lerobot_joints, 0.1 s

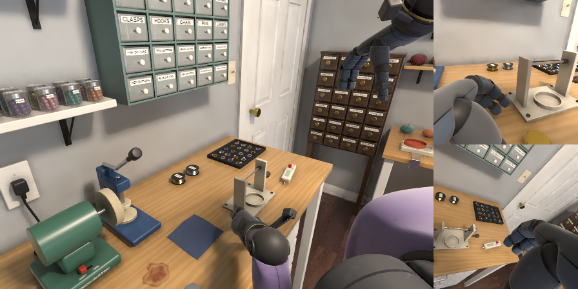R joints 134 -2 -71 82 -93 109 -97, 408 68 1284, 0 0 -100, 100 0 0, 83, tips 17 -11 104, 26 92 107, 7 92 107. L joints 2 6 0 139 0 -73 60, 474 241 916, 53 -46 -71, -74 -66 -13, 65, tips 17 0 106, 26 -81 107, 7 -81 107. Torso joints 305. Camera -20 408 1377, 90 -12 -41, -14 -99 0
{"right_j1.pos": 134.4, "right_j2.pos": -1.9, "right_j3.pos": -70.8, "right_j4.pos": 81.6, "right_j5.pos": -93.1, "right_j6.pos": 109.0, "right_j7.pos": -97.0, "right_grip.pos": 100, "right_thumb_x.pos": 16.7, "right_thumb_y.pos": -10.7, "right_thumb_z.pos": 104.2, "right_index_x.pos": 26.3, "right_index_y.pos": 91.7, "right_index_z.pos": 106.6, "right_middle_x.pos": 7.2, "right_middle_y.pos": 91.7, "right_middle_z.pos": 106.6, "left_j1.pos": 1.8, "left_j2.pos": 6.5, "left_j3.pos": -0.4, "left_j4.pos": 138.8, "left_j5.pos": 0.4, "left_j6.pos": -72.6, "left_j7.pos": 59.5, "left_grip.pos": 79, "left_thumb_x.pos": 16.8, "left_thumb_y.pos": 0.5, "left_thumb_z.pos": 105.5, "left_index_x.pos": 26.3, "left_index_y.pos": -80.5, "left_index_z.pos": 106.8, "left_middle_x.pos": 7.2, "left_middle_y.pos": -80.5, "left_middle_z.pos": 106.8, "t1.pos": 305.1}

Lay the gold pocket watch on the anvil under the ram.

{"right_j1.pos": 134.3, "right_j2.pos": -1.9, "right_j3.pos": -70.8, "right_j4.pos": 81.6, "right_j5.pos": -93.1, "right_j6.pos": 109.0, "right_j7.pos": -97.0, "right_grip.pos": 100, "right_thumb_x.pos": 16.7, "right_thumb_y.pos": -10.7, "right_thumb_z.pos": 104.3, "right_index_x.pos": 26.3, "right_index_y.pos": 91.7, "right_index_z.pos": 106.6, "right_middle_x.pos": 7.2, "right_middle_y.pos": 91.7, "right_middle_z.pos": 106.6, "left_j1.pos": 1.8, "left_j2.pos": 6.1, "left_j3.pos": -0.6, "left_j4.pos": 138.5, "left_j5.pos": -0.2, "left_j6.pos": -72.4, "left_j7.pos": 59.7, "left_grip.pos": 79, "left_thumb_x.pos": 17.0, "left_thumb_y.pos": 0.3, "left_thumb_z.pos": 105.8, "left_index_x.pos": 26.3, "left_index_y.pos": -80.7, "left_index_z.pos": 106.8, "left_middle_x.pos": 7.2, "left_middle_y.pos": -80.7, "left_middle_z.pos": 106.8, "t1.pos": 305.0}
